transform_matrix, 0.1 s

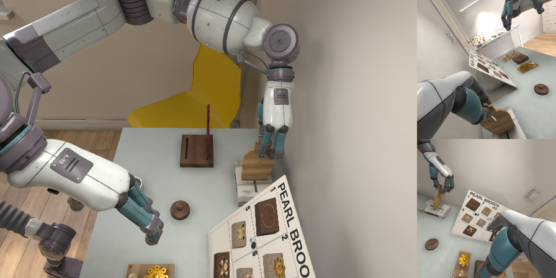R 601 23 298, 0 0 -100, 100 0 0, 119, tips 21 -13 152, 30 130 154, 6 130 155. L 818 351 190, -3 -10 -99, -35 93 -8, 7, tips 21 -49 153, 29 -75 157, 6 -78 155. Camera 800 -136 710, -18 66 -73, 96 29 2
right matrix: 0.001 1.000 0.000 0.601 1.000 -0.001 0.000 0.023 0.000 0.000 -1.000 0.298; gripper: 0.119; thumb: 0.021 -0.013 0.152; index: 0.030 0.130 0.154; middle: 0.006 0.130 0.155
left matrix: -0.936 -0.351 -0.033 0.818 -0.346 0.933 -0.101 0.351 0.066 -0.083 -0.994 0.190; gripper: 0.007; thumb: 0.021 -0.049 0.153; index: 0.029 -0.075 0.157; middle: 0.006 -0.078 0.155

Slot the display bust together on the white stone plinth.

left matrix: -0.936 -0.351 -0.033 0.817 -0.346 0.933 -0.102 0.356 0.067 -0.084 -0.994 0.188; gripper: 0.011; thumb: 0.021 -0.048 0.154; index: 0.029 -0.078 0.157; middle: 0.006 -0.083 0.156
